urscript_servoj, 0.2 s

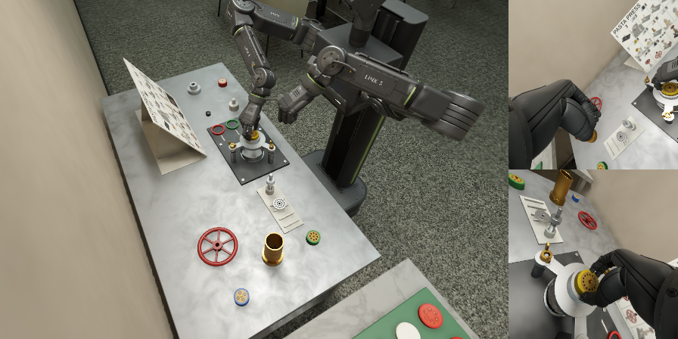R joints 117 30 -119 125 61 -51 79, 454 -20 129, 0 0 -100, 87 49 0, 33, tips 11 18 104, 20 64 105, 5 64 105, -9 36 47, -18 35 43. L joints 147 54 -113 121 99 -73 56, 441 169 343, 0 -1 -100, -99 16 0, 0, tips 18 -37 67, 15 -39 104, 5 -37 62, -8 -34 55, -19 -33 50. Torso joints 590. Base. Camera 816 653 916, -29 -53 -80, -88 48 0
servoj([2.0387, 0.5292, -2.0807, 2.1741, 1.0655, -0.8831, 1.3712]) # right
rq_move(152) # right
set_thumb([0.011, 0.018, 0.104]) # right
set_index([0.020, 0.064, 0.105]) # right
set_middle([0.005, 0.064, 0.105]) # right
set_ring([-0.009, 0.036, 0.047]) # right
set_little([-0.018, 0.035, 0.043]) # right
servoj([2.5589, 0.9392, -1.9646, 2.1095, 1.7347, -1.2827, 0.9834]) # left
rq_move(255) # left
set_thumb([0.018, -0.037, 0.067]) # left
set_index([0.015, -0.039, 0.104]) # left
set_middle([0.005, -0.037, 0.062]) # left
set_ring([-0.008, -0.034, 0.055]) # left
set_little([-0.019, -0.033, 0.050]) # left
set_torso([0.590])
set_base([0.000, 0.000, 0.0000])

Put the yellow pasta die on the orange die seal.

servoj([2.0383, 0.5269, -2.0805, 2.1755, 1.0679, -0.8843, 1.3723]) # right
rq_move(198) # right
set_thumb([0.012, 0.023, 0.104]) # right
set_index([0.020, 0.062, 0.105]) # right
set_middle([0.005, 0.062, 0.105]) # right
set_ring([-0.009, 0.035, 0.047]) # right
servoj([2.5596, 0.9401, -1.9644, 2.1103, 1.7351, -1.2829, 0.9837]) # left
set_index([0.014, -0.040, 0.105]) # left
set_middle([0.005, -0.037, 0.063]) # left
set_base([0.000, 0.000, -0.0002])
